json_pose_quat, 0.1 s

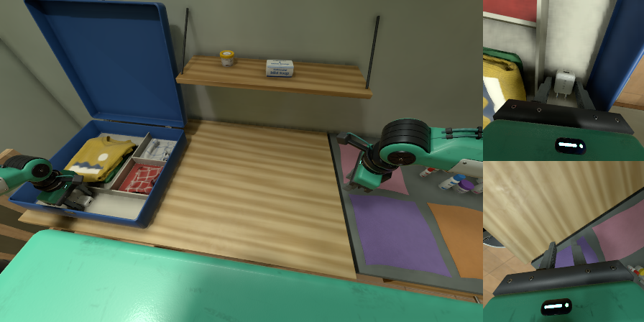R 455 -263 191, 18 0 -98, 91 -38 16, 30. L 336 652 30, 3 0 -100, -100 0 -3, 48. Base. Head 9 52. Camera 128 13 648, 61 9 -78, 15 -99 0
{"right": {"position": [0.455, -0.263, 0.191], "rotation": [0.050, 0.826, 0.556, 0.073], "gripper": 0.030}, "left": {"position": [0.336, 0.652, 0.030], "rotation": [0.010, -0.706, 0.708, -0.012], "gripper": 0.048}, "base": [0.000, 0.000, 0.000], "head": [0.152, 0.899]}

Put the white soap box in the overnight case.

{"right": {"position": [0.455, -0.264, 0.191], "rotation": [0.049, 0.826, 0.556, 0.073]}, "left": {"position": [0.335, 0.652, 0.052], "rotation": [0.010, -0.706, 0.708, -0.013]}, "head": [0.149, 0.899]}
